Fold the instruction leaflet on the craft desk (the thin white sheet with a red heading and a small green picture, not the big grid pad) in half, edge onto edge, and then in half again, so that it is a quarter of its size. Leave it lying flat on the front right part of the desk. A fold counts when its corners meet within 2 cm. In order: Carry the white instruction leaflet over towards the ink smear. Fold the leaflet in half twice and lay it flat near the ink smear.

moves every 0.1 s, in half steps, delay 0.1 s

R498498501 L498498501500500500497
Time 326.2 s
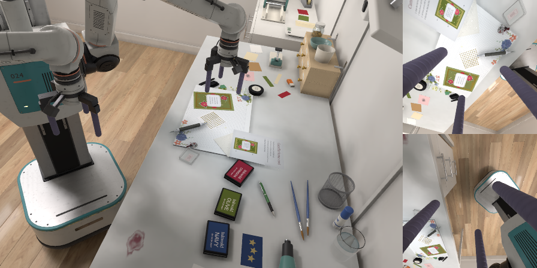C543 R431652407500600500416500446116e338586375 L538653475500600500416500447116e443564471

L503502496500494500500
L511508490499486498493
L518516482499478498500
L525522477497472499496
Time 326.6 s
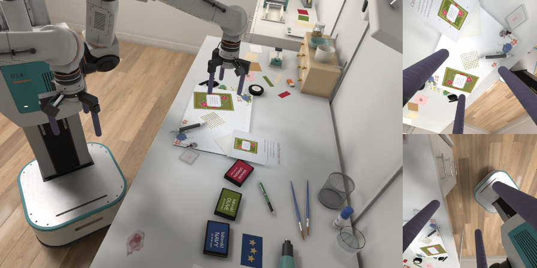C543 R431652407500600500415500447116e338586375 L540655473500600500420500440109e444564470

L530524475496468497500
L531524477498466496495
L531524477498466496500
R496498500 L532524474496466497496e531530472
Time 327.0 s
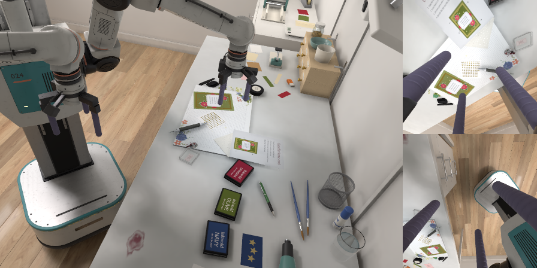C543 R431652407500600500416500446116e338586375 L547661468502600499437500423100e450569466

L532524474496466497500e531530472
L532524474498466496495e530530475
L530524475496466497500e529530477
L530526475496466497495
